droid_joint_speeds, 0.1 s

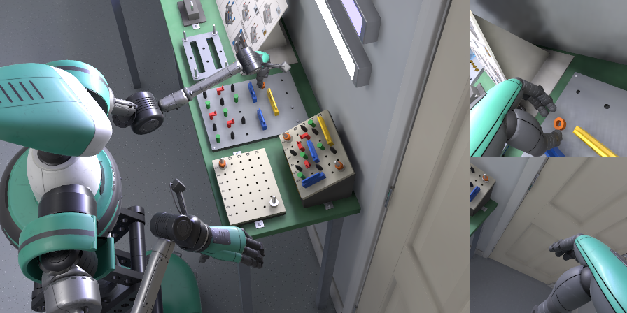R joints 101 84 -71 144 -99 87 -120, 350 -225 341, 0 0 -100, 100 0 0, 96, tips 15 -12 123, 21 106 124, 4 106 125, -13 107 122, -28 104 102. L joints 28 17 12 75 -19 -81 52, 531 493 35, -1 -1 -100, -35 -94 1, 28, tips 15 -25 124, 24 -68 125, 6 -69 125, -10 -41 66, -21 -39 60. Torso joints 332. Base. Camera 336 -831 1652, 4 55 -84, 99 -14 -4

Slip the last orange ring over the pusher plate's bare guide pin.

[0.00, 0.01, 0.00, 0.00, 0.00, 0.00, 0.00, 0.00, 0.000, 0.000, 0.000, 0.000, 0.000, 0.000, 0.000, 0.000, 0.000, 0.000, 0.000, 0.000, 0.000, 0.000, 0.000, -0.02, -0.01, 0.00, -0.06, -0.01, 0.07, 0.04, 0.71, 0.000, 0.000, 0.000, 0.000, 0.000, 0.000, 0.000, 0.000, 0.000, 0.000, 0.000, 0.000, 0.000, 0.000, 0.000, 0.000, 0.000, 0.000, 0.00]
